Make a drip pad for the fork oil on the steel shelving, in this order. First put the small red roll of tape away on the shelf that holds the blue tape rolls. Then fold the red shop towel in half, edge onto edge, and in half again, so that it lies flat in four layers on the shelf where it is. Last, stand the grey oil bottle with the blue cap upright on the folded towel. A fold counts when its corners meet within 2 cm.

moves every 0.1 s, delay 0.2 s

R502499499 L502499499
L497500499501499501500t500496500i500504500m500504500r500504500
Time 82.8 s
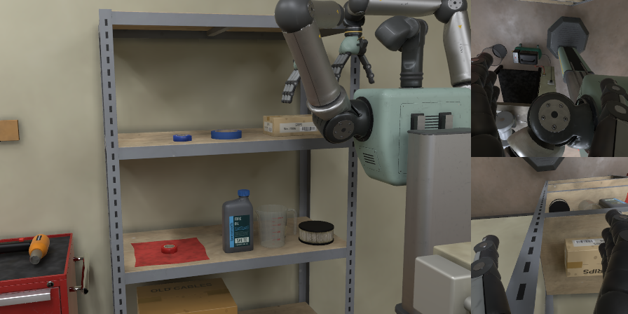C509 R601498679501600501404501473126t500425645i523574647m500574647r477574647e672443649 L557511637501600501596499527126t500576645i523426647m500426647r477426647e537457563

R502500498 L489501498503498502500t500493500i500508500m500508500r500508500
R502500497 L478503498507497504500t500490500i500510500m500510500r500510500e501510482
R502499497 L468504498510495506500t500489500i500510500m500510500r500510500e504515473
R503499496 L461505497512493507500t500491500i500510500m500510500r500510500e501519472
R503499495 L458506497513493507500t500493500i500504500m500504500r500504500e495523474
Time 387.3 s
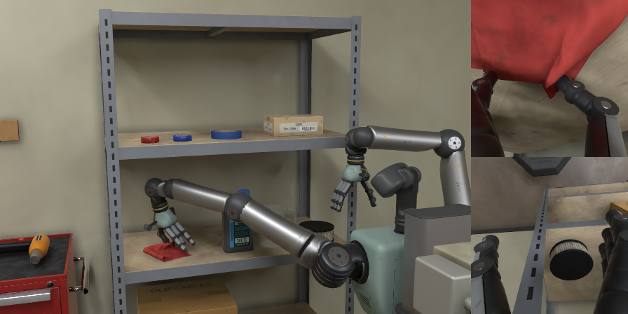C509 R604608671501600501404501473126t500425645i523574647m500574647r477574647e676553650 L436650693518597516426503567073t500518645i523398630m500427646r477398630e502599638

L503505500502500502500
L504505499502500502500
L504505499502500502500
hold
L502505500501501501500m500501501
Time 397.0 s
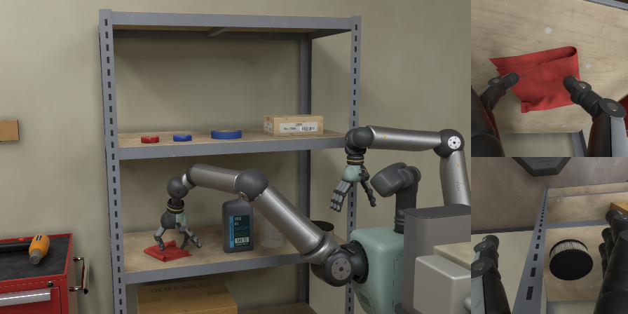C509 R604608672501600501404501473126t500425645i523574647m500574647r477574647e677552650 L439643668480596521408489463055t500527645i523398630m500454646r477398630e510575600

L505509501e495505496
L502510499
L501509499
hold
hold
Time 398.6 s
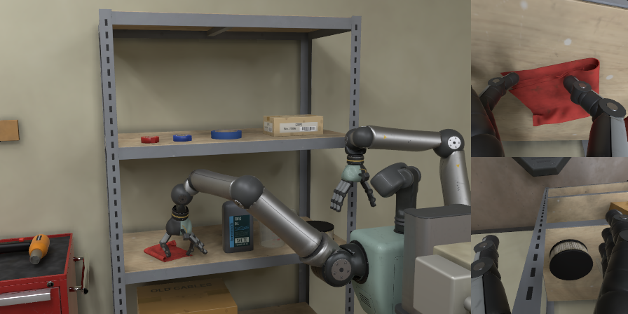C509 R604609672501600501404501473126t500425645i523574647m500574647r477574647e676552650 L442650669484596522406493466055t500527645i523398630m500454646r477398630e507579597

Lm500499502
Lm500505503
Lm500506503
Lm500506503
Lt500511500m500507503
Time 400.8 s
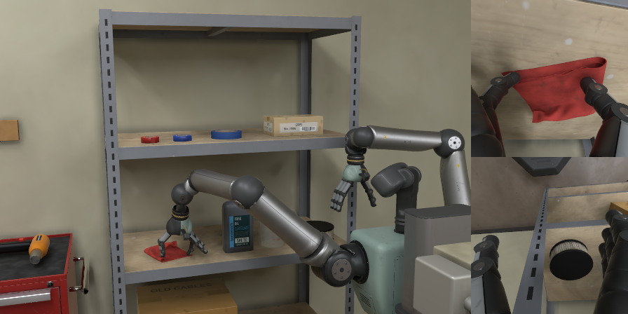C509 R604608671501600501404501473126t500425645i523574647m500574647r477574647e676552650 L443649669485596523406493466077t500550645i523398630m500455648r477398630e507579597

Lm500495497
hold
Lm500497500
Lm500500502
Lm500506503
Lm500506503
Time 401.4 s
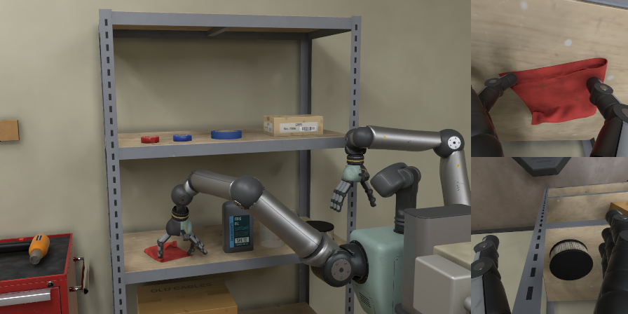C509 R604609672501600501404501473126t500425645i523574647m500574647r477574647e677552650 L442650669484596522406493466087t500557645i523398630m500452644r477398630e507579597

Lm500506503
Lm500506503
Lm500505502
Lm500504501
Lm500503499
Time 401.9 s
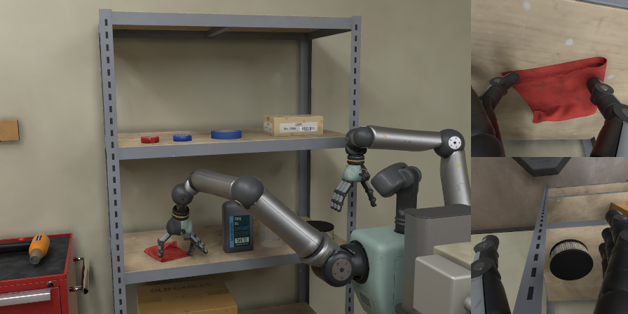C509 R604608671501600501404501473126t500425645i523574647m500574647r477574647e676552650 L443649669485596523406493466085t500557645i523398630m500455648r477398630e507579597

L499503499500500500500m500499498
L499503499500500499500m500496497
L500503499500499499500m500495497
L501502499500499499500m500497498
Lm500498500
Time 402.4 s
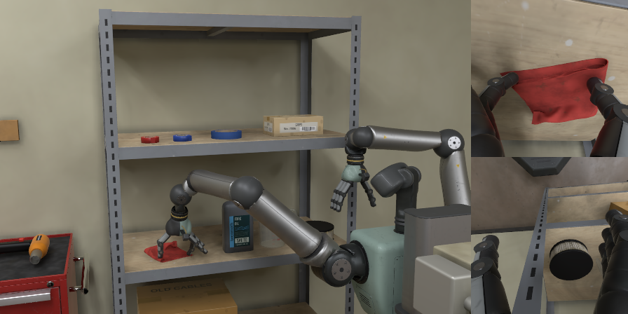C509 R604609672501600501404501473126t500425645i523574647m500574647r477574647e676552650 L442650669487596523406495466087t500557645i523398630m500453646r477398630e507579597

Lm500500502
Lm500505503
L501500499m500506503
Lm500506503
Lm500505503
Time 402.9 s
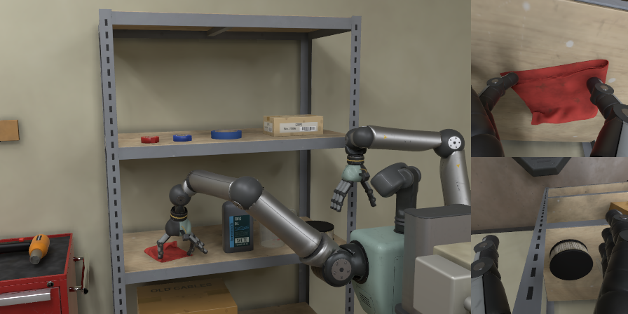C509 R604608671501600501404501473126t500425645i523574647m500574647r477574647e677552650 L443650669488596523406496465086t500557645i523398630m500454646r477398630e506580597

Lt500506500
Lm500504500
L499503500500500501500t500506500m500503498
Lt500506500m500498498
Lt500506500m500497497
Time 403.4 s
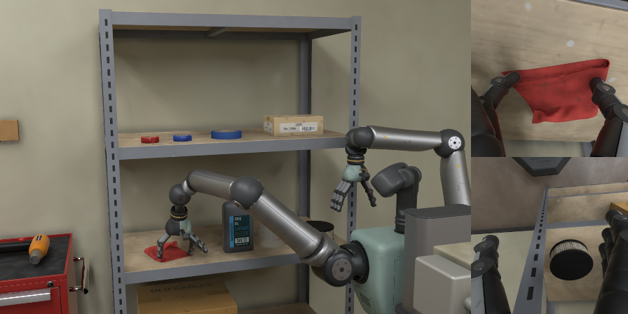C509 R604609672501600501404501473126t500425645i523574647m500574647r477574647e676552650 L443650669488596524406497466090t500562645i523398630m500455647r477398630e506580597

Lt500506500
hold
Lm500499501
Lm500502503
Lt500499500m500506503
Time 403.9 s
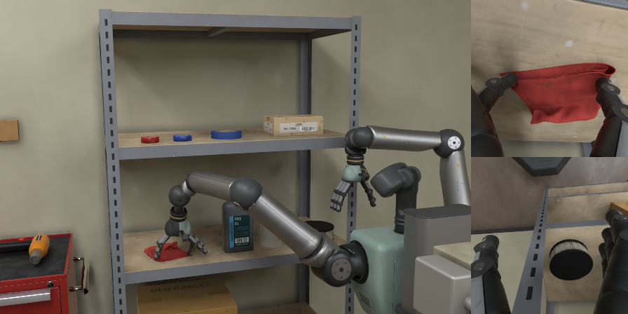C509 R604609672501600501404501473126t500425645i523574647m500574647r477574647e677552650 L442650670488596524406496466099t500570645i523398630m500453645r477398630e506580597

Lm500506503
Lm500506503
L500502499m500505502
Lt500499500m500503501
L500502499m500502499
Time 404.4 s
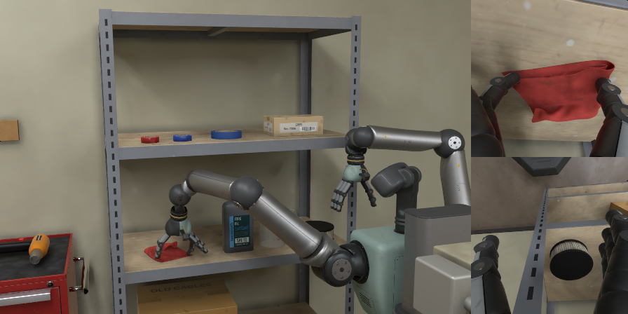C509 R604608671501600501404501473126t500425645i523574647m500574647r477574647e676552650 L443650669488596524406497466096t500569645i523398630m500455648r477398630e506580597

L500496499m500500498
L500490499499501501500m500497497
L500486501500504501500m500497498
L501487501500507500500t500501500m500498500
L501493501500509500500
L501496502500510500500
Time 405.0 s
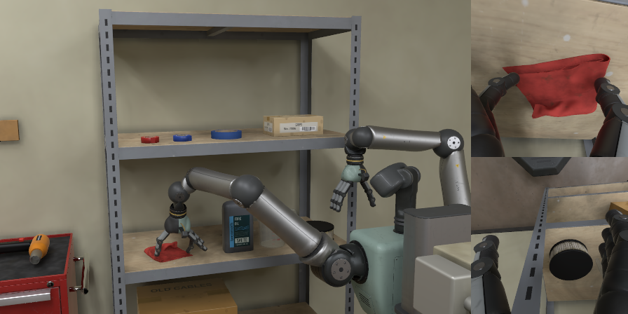C509 R604609672501600501404501473126t500425645i523574647m500574647r477574647e677552650 L442646670489596524405496470096t500568645i523398630m500454645r477398630e508578600

L501497502500510500500
L501497503500510500500
L501497502500510499500
L500497502500510499500
L500497502500510500500
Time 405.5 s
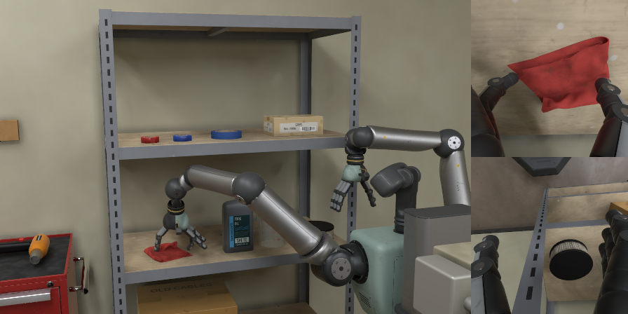C509 R604608672501600501404501473126t500425645i523574647m500574647r477574647e677552650 L442645671494597525401497488097t500569645i523398630m500454646r477398630e509577603

L501497502501511500500
L501497502501510500500
L501498501500510500500
L501497502500510500500
L501497502500510499500
